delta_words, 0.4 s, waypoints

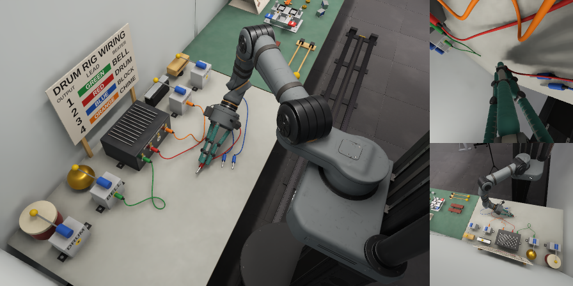R 23 936 583, -38 56 -73, 26 83 50, 17. Base. Camera 980, 5 82 57, 100 -7 0

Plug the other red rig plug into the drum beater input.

R left 27 up 28 near 37 cw 10 close 17 B500500500
